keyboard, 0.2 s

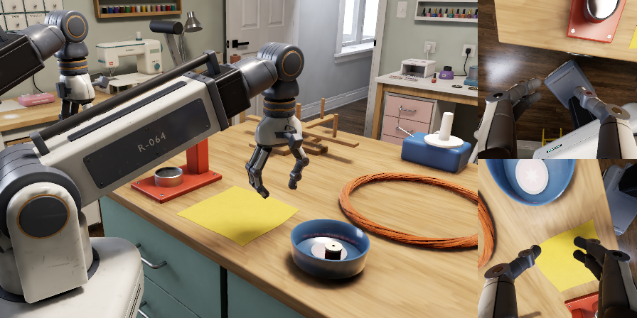R 76 362 769, 1 100 0, -92 1 -39, 50, tips 0 -34 146, 12 33 147, -12 33 147. L -352 310 913, 1 100 1, 77 0 -64, 50, tips 0 35 146, 12 -33 147, -12 -33 147. Camera 1346, 0 37 93, 100 0 0

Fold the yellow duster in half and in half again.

R> a10 f16 w17 q3 L> d25 f6 s25 e8
